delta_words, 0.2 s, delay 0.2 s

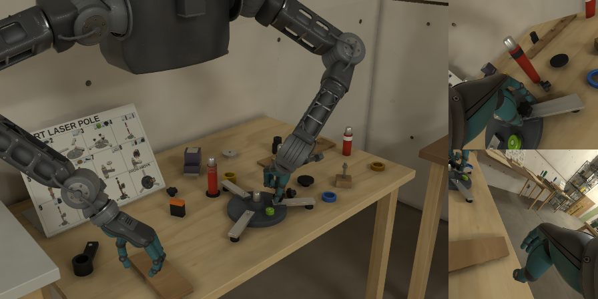R -201 683 867, 0 100 0, 99 0 -16, 48, tips 15 15 124, 21 78 126, 4 78 125, -12 79 121. L 149 753 1274, 0 100 0, 38 0 -92, 9, tips -5 -29 124, 33 -63 125, 7 -45 70, -10 -42 62. Base. Camera 805, -1 42 91, 100 2 0

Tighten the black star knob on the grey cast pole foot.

R right 0 close 1t500500500i500500500r500499500 L right 0 tipaway 0 open 10t519506500i482494500m500500499r500500500
